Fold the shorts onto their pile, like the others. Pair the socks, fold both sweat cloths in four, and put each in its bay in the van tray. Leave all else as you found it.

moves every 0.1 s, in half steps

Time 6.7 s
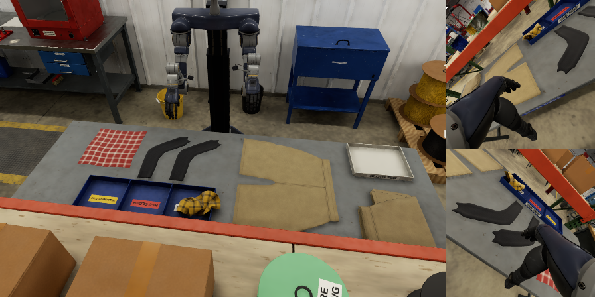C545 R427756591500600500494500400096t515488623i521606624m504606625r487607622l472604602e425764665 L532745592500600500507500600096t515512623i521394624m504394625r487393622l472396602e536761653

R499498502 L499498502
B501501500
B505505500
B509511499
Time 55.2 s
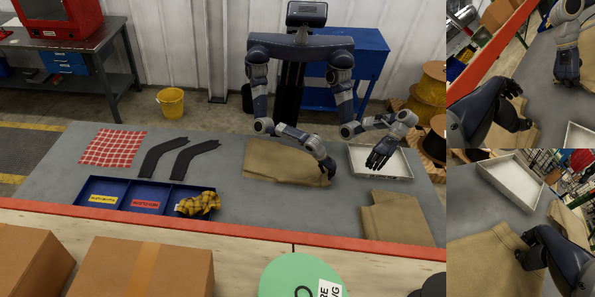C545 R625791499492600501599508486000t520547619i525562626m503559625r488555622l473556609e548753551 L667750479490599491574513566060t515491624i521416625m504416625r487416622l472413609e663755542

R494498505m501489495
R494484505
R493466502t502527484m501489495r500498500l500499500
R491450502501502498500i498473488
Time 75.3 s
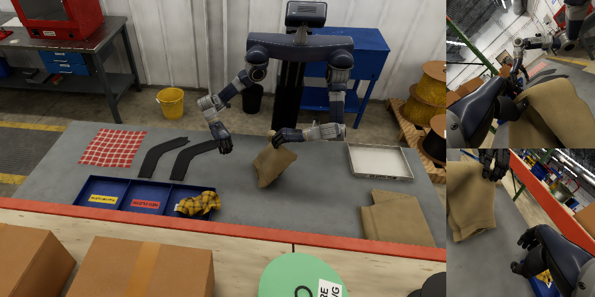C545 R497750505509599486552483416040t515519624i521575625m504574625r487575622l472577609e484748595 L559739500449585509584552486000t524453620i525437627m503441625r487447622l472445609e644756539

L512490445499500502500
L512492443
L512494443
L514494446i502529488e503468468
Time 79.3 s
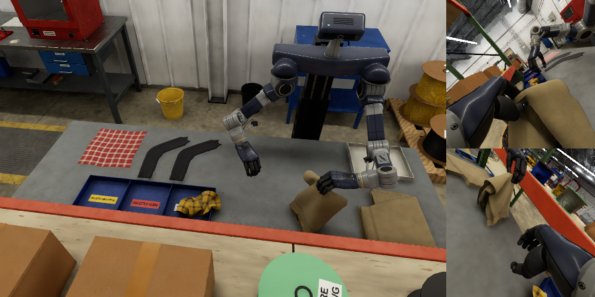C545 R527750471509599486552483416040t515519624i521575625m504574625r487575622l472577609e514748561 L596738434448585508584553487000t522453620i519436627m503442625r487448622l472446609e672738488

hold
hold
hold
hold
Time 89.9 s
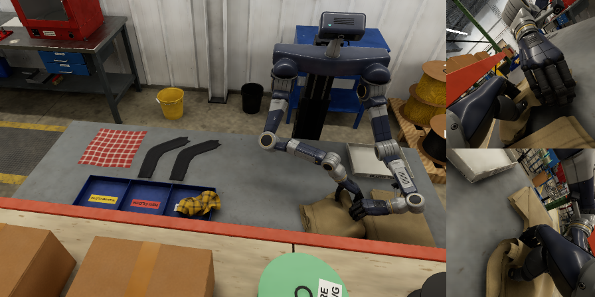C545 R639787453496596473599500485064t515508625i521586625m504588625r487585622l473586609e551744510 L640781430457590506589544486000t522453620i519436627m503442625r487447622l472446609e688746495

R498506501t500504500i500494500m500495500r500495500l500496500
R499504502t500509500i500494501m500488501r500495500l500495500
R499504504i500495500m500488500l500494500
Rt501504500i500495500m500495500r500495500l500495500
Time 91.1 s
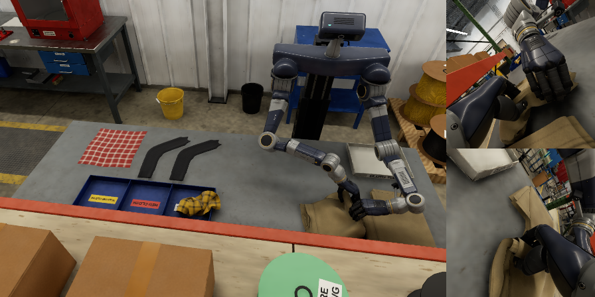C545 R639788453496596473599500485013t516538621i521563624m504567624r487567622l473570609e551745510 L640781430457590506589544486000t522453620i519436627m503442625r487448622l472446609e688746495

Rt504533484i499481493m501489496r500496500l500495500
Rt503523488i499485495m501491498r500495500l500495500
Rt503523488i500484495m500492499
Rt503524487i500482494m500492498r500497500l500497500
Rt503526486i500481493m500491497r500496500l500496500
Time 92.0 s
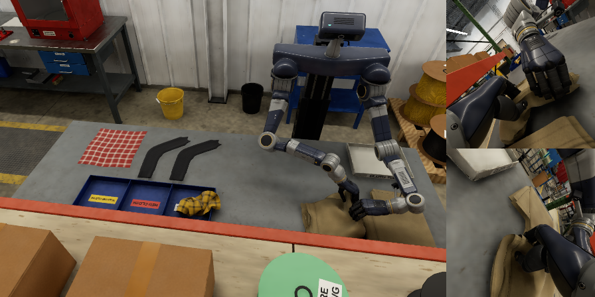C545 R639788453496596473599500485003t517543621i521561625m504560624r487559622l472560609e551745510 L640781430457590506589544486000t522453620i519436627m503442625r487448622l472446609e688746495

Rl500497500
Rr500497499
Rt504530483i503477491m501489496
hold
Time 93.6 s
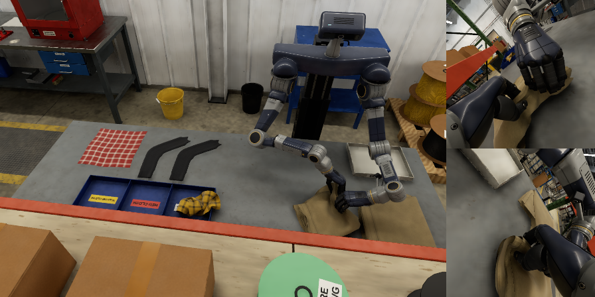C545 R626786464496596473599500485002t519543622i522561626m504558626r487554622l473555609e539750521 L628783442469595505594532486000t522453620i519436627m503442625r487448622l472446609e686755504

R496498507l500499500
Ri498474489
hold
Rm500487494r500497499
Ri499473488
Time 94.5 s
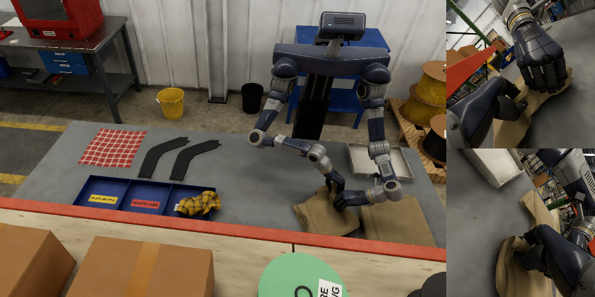C545 R625785465496596473599500485002t519542622i522561626m503557626r487554622l472554610e539750522 L627783442469595505594531486000t522453620i519436627m503442625r487448622l472446609e686755505

hold
hold
L504494501t498476486i501525490m502509496r500498500l500498500
L507486498t496489495i501517494m501505497r500496500l500496500
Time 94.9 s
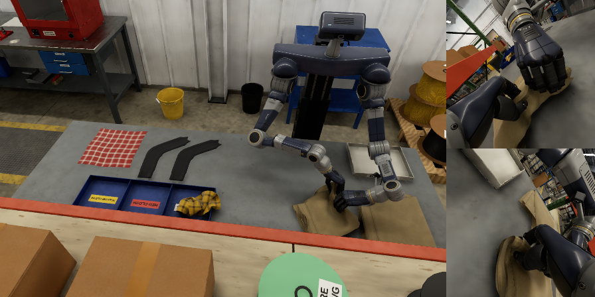C545 R625785465496596473599500485002t519542622i522561626m505557626r487554622l473554610e539750522 L628782442469595505594531486000t523453620i522436627m504442625r487447622l472445609e686755505

L508472494499498498500t493515503i500499498m501491500r500485500l499487500
L506460493495498494500t491514504i498502499m500497500r500492500l500494500
L507456492490498493500t491524503i500494499m500488500r501491499l501491500
L507458490488496490500t494515501i500498499m500497500r500497500l501496500
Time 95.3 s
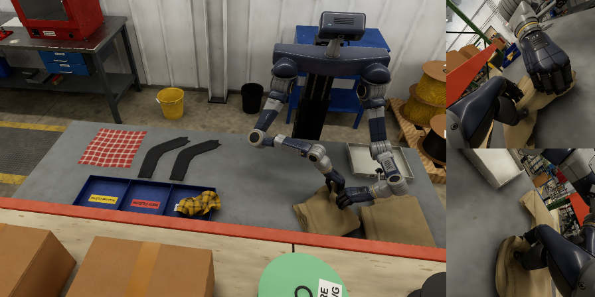C545 R626785465496596473599500485002t520542623i522561626m505557626r487553622l473554610e539750522 L629775440473596501595527486019t516469624i521435626m504436625r487436622l472436609e687754503

Rr500497500 L510464488490496491500t496520499i500489499m500490500r500489500l501490500
L510472486490498493500t500503500i500497500m500498500r500495500l500495500
L510478480489498495500t502506500i500490500m500490500r500489500l500488500
L512482474489498495500t502500500i500496500m500495500r500494500l500493500
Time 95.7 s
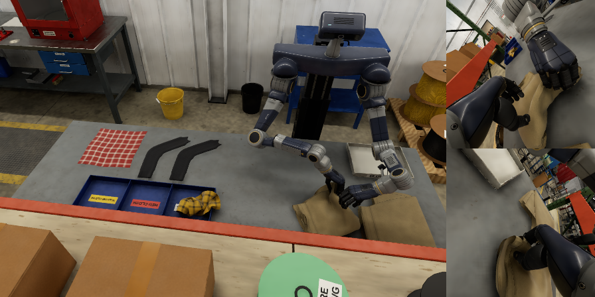C545 R625785465496596473599500485002t520542623i522561626m505557626r487553623l473553610e539750522 L632769436478597492597520486040t514482624i521427625m504428625r487427622l473426610e688751501

L513486468487498494500t501509500i500488500m500487500r500487500l500487500
L514486465487498494500t501502500i500497500m500497500r500497500l500496500
L514488465488498497500t501509500i500491500m500491500r500491500l500491499
L513490468488498497500t500503500i500498500m500498500r500498500l500498499
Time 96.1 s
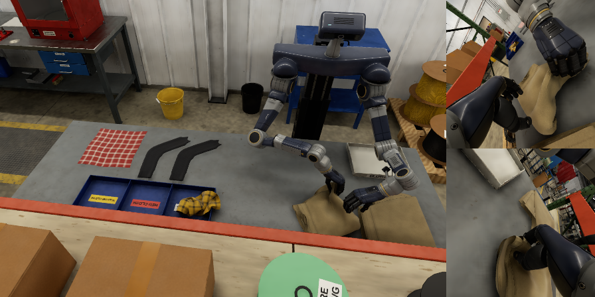C545 R625785465496596473599500485002t520542623i522561626m505557626r487553623l473553610e539750522 L635766426482597482598515486058t515490624i521416625m504416625r487416622l472413610e689747497

L511496476490500497500t500509500i500492500m500491500r500491500l500495499
L507498483494500498500m500494500l500496499
Li500495500l500495499
hold
hold
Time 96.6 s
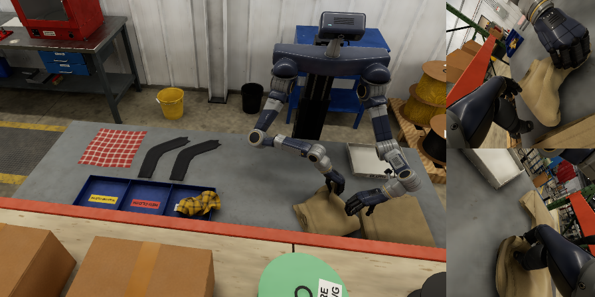C545 R625785465496596473599500485002t520542623i522561626m505557626r487553623l473553610e539750522 L637766423484596479598513486072t515497624i521410625m504410625r487409622l472407608e689746495

L499498502
L499498502500498500500t500498500i500501500r500502500l500501501
L501502504502492501500t500499500m500502500
L500506508506484500500t500496500i500504500m500504500r500503500l500503501e508510509
L499510510511476499500t500493500m500502500r500503500e507514512
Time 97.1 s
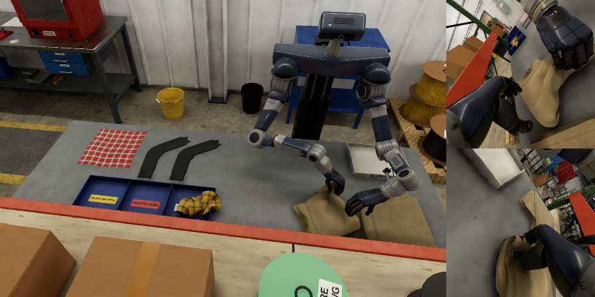C545 R625786465496596473599500485002t520542623i522561626m505557626r487553623l473553610e539750522 L637767424485597480599514492069t515495624i521411625m504411625r487411622l472409609e690747497

L501514511513470500500t500496500i500504500m500503500l500504501
L502518509513472500500t500494500i500504500r500503500
L500520508511474499500t501487499i500508500m500505499r500504500l500503500
L500524508511478499500t500498500i500501500m500501500
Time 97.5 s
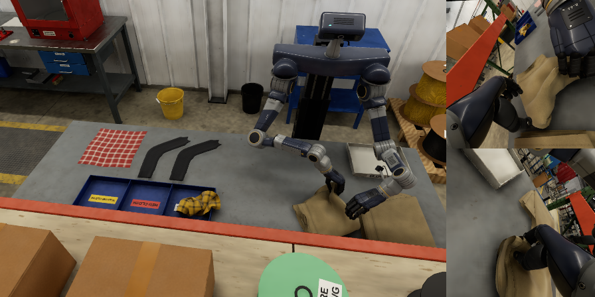C545 R626785465496596473599500485002t520542623i522561626m505557626r487553623l473553610e539750522 L637771425489599487598513515055t515486624i521417625m504415625r487415622l472414610e690751501

L500526508508482500500t500494500i500504500m500503500l500502500
L500526508506484500500t499506500i500498500l500501500
L502528507504488499500
L503530505504492501500t500505500
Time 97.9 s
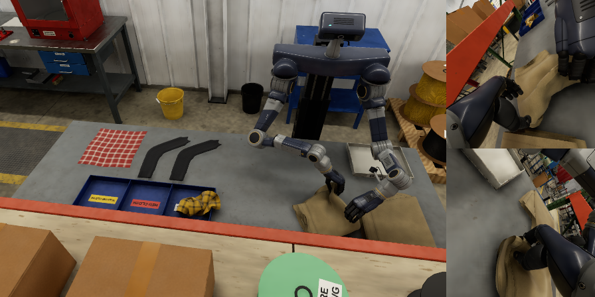C545 R625785465496596473599500485002t520542623i522561626m505557626r487553623l473553610e539750522 L638777427491599491595512527054t515487624i521418625m504417625r487417622l473415609e689755505

L503534505504494501500
L501536502502496501500
L501534502
L501524504500498500500
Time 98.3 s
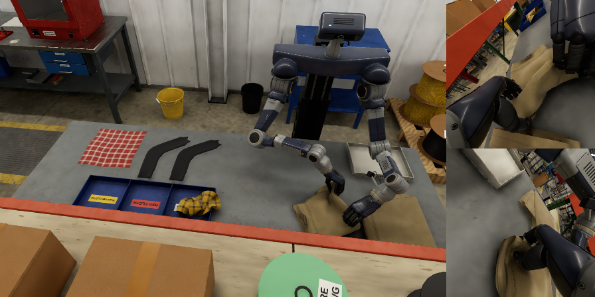C545 R625785465496596473599500485002t520542623i522561626m505557626r487553623l473553610e539750522 L638785427490599493594512531056t515489624i521418625m504418625r487417622l473415609e688757507

L501516502
hold
hold
hold
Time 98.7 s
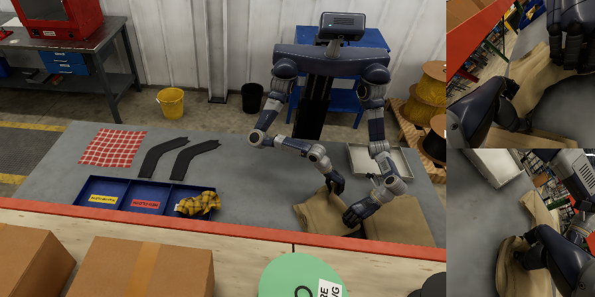C545 R625785465496596473599500485002t520542623i522561626m505557626r487553623l473553610e539750522 L638787427490599493594512532056t515489624i521418625m504418625r487417622l473415609e688758508

L499502502
L499510502
L499516504
L498516501
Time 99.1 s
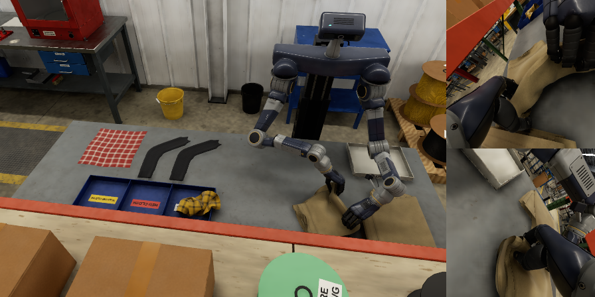C545 R625785465496596473599500485002t520542623i522561626m505557626r487553623l472553610e539750522 L638790427490599493594512532056t515489624i521417625m504418625r487417622l473415609e688758509

L498514501
Rm500487493 L499510502
L501508502
L501506502r500501499
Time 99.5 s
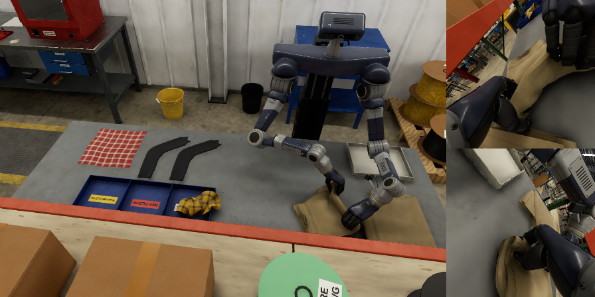C545 R625785465496596473599500485002t519542623i522561626m504557626r487553623l472553610e539750522 L638791427490599492594512531056t515489624i521417625m504418625r487417622l473415609e687758509

L499506502t500497500i500502500r500507500l500506500
Lt501486499i500507500m500503500r500506500
L498506501t501475496i500513499m500506499
L498504501t503463490i500520497m500511498r500503500l500502500
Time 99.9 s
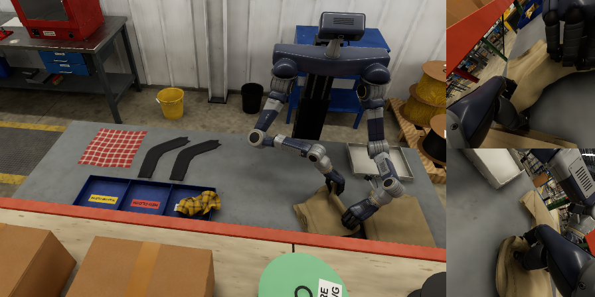C545 R625785465496596473599500485002t519542623i522561626m504557626r487553623l472553610e539750522 L637791427490599492594512531034t516472622i521423625m504422624r488422622l472421609e687758509

L499504502t504463485i499525494m500514497r500505500l500504500
L499504502t503473488i499523494m500513497r500508500l500507500
Lt502483493i500520495m500511499r500509500l500509500
L499506502m500509499r500508500l500508500
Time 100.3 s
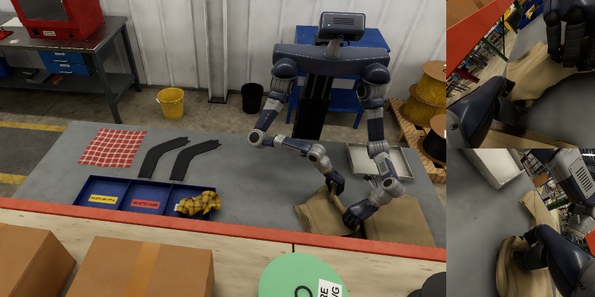C545 R625785465496596473599500485002t519542623i522561626m504557626r487553623l472553610e539750522 L637790427489599492594512532006t518454618i521433624m504433623r487431622l472430609e687758509

Lt502482491i500520494m501510498r500506500l500506500
L499506502t502480489i499522493m501511497r500506500l500505500
L498506501t502479489l500504500
Lm500510497r500504500
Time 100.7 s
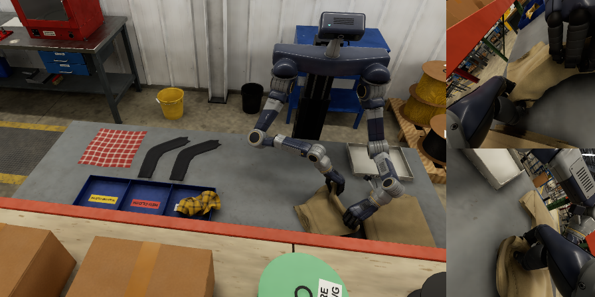C545 R625785465496596473599500485002t519542623i522561626m504557626r487553623l472553610e539750522 L637790427489599492594512532004t518455619i521435625m504436624r487437622l472436609e687758508

L498508501t502477488i499522492m500510497r500504499l500503500
L498506501t502476487i499523492m500510497
Lr500503499
Lt502475486i500524491m500511496r500503500l500502500
Li501524491r500504500
Lt503474486m501511496
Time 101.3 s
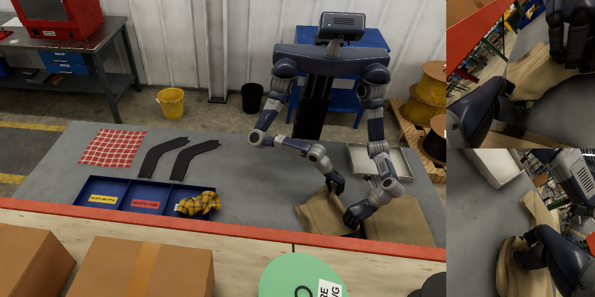C545 R625785465496596473599500485002t519542623i522561626m504557626r487553623l472553610e539750522 L636790426490599493594512531003t517455619i519436625m503438624r487439622l472439609e687758508

Li501524491m501511496l500501500
Lr501503499
Lt502473484i499525490m500512495l500502500
L499506504r500503499
R500492500 L497496503500502500500
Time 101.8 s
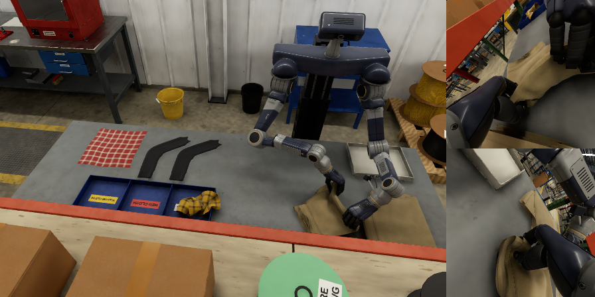C545 R625785465496596473599500485002t519542623i522561626m504557626r487553623l472553610e539750522 L636790426490599492594512532003t519455620i524436626m504438625r488441622l472441609e687758508

R500482500498502499500 L497484503498504499500r500503499
R500474500 L493466502496506501500
R500466500 L492452500495508503500t499472484
R502460499498500499500 L490448497493508504500
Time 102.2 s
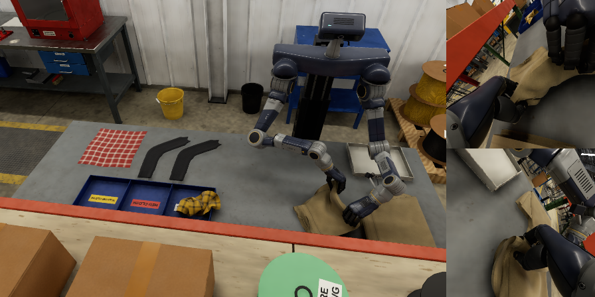C545 R626780464496596473599500485002t520542623i522561626m504557626r487552623l473553610e539749520 L635784426488599490595514527003t522456620i527437626m503439625r487442622l472442609e687756506

R501460496 L488450497493510504500r500502500
R503460497498500501500 L487454496493510504500t499472484i493525490l501501500
R505458497 L485454494493510504500m501512496
R506458495499500502500 L481454492491512504500r500502499
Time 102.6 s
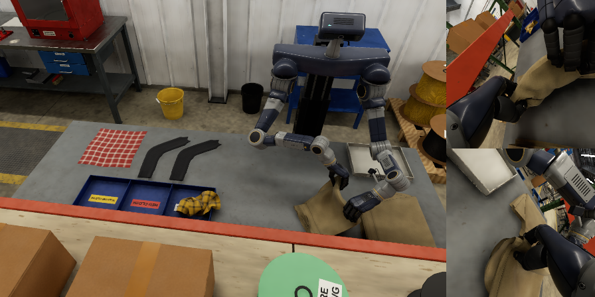C545 R626771463495596471599500485002t520542623i522561626m504557626r487552623l473553609e539745516 L632773424484598486596518519002t520455620i523435626m503440625r487443622l473443609e687753502

R506456495499500504500e505468470 L480454490491512504500t500472484i497527489m501512495r500502499l500501500
R506456495e504466472 L482456491493510504500i498528489r500503499
R504456495498500501500 L486454490491510504500t501471483
R504456495497500503500 L488452490491508504500m502512495l500501500
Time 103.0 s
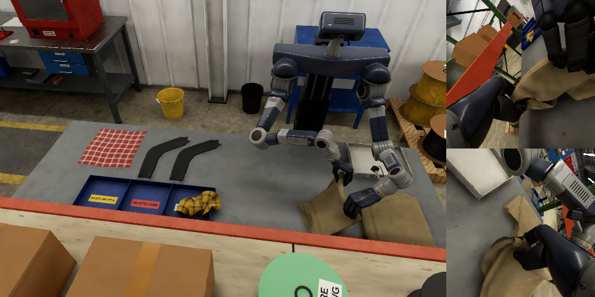C545 R627762461494595470599502485002t520542623i522561626m504557626r487552623l472553609e540738510 L628763421480596480597522509001t519454620i515436626m503441625r487445622l473443609e686749498

R503456497 L490452493493506504500
R503454497498500501500 L491452495493506504500
R503454497497500503500 L491452495493506504500m501512494
R501454498497500503500 L491452495495506503500
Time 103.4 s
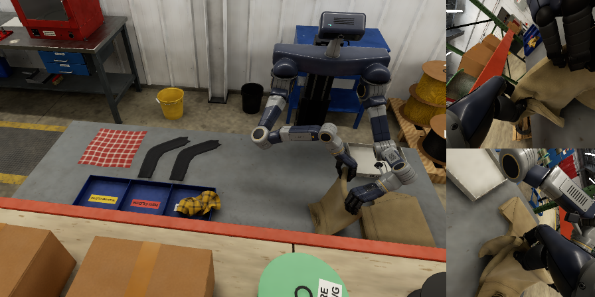C545 R628752460491595468599504485002t520542623i522561626m504557626r487552623l472553609e542732505 L626753419476594476597525503000t520454621i515437626m504441625r487445621l472444609e685745494

R501452498498500501500 L491450495495506503500t501471482i504527489
R501452498498500501500 L491450495494504505500r500501500l500501500
R501452498495500503500 L493450496494504505500
R501450496495500503500e506462481 L495448496495504503500t497470482r500502500
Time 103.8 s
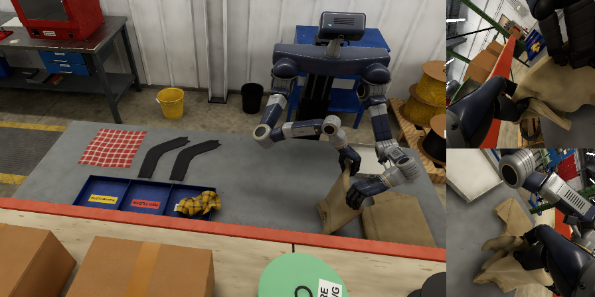C545 R628742459490594466599505485002t520542623i522561626m504557626r487552623l472553609e543726501 L624742417473593474596527498001t525455621i525437627m505441625r487446622l472445609e684739490

R501450496497500503500 L495448496495504503500
R501454498498500501500 L496454499495504503500
R500460500496500501500 L498462499497502503500
R498468499 L498468499m500512494
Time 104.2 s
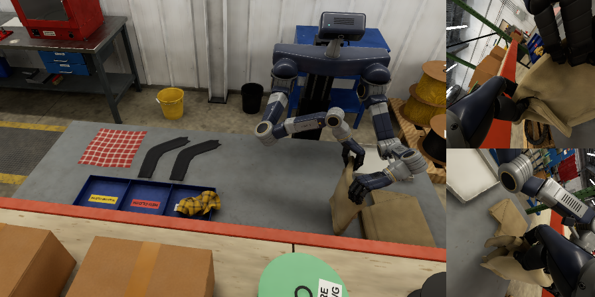C545 R628733457489593465599506485002t520542623i522561626m504557626r487552623l472553609e545719498 L623733416471591472596529494000t526455621i525437627m505441625r487447622l472445609e684735486

R500476500498500501500 L498476501498500501500
R499486502
hold
hold
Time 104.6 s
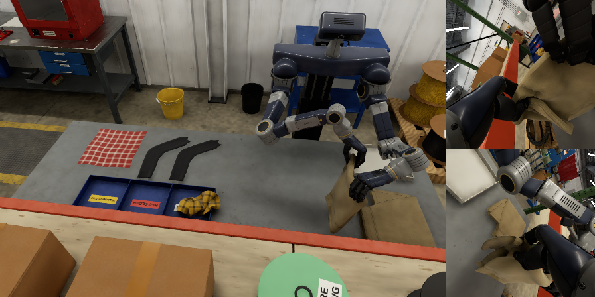C545 R628729457488592463599507485002t520542623i522561626m504557626r487552623l472553609e545717497 L623729416470591471595530494000t526455621i525437627m505441625r487447622l472445609e684733485

hold
hold
hold
L499496504500502500500
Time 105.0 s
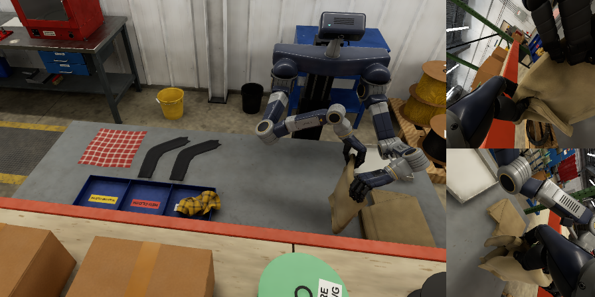C545 R628729457488592463599506485002t520542623i522561626m504557626r487552623l472553609e545717497 L623730416470591471595530494000t526455621i525437627m505441625r487447622l472445609e684733485

hold
hold
hold
hold
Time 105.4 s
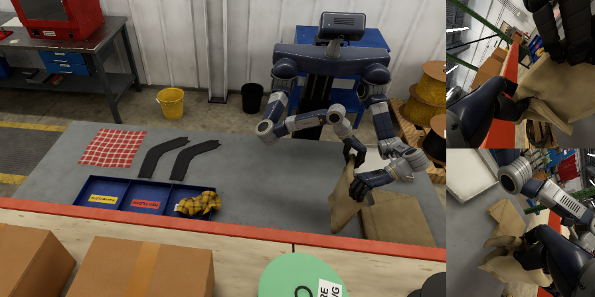C545 R628729457488592463599506485002t520542623i522561626m504557626r487552623l472553609e545717497 L623729416470591471595530493000t526455621i525437627m505441625r487447622l472445609e684733485

hold
hold
hold
hold
